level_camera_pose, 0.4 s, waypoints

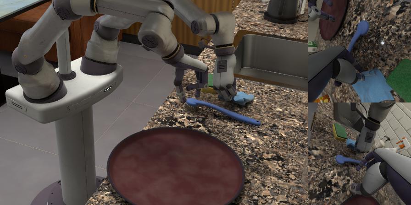R 133 594 1044, 11 98 -14, 86 -3 50, 18, tips 16 23 137, 25 79 138, 5 36 99, -11 31 88. L 279 667 1172, 47 86 19, 33 -37 87, 0, tips 15 -43 138, 23 -55 138, 6 -34 84, -11 -28 70. Camera 694, 2 51 86, 100 -4 0
R533648511511598486586497550018t500500500i500500500m500500500r500500500 L570667543547586519533463587000t500500500i500500500m500500500r500500500

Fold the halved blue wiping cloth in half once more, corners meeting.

Rt500500501 Lt505467485i498529484m500501497r500500501
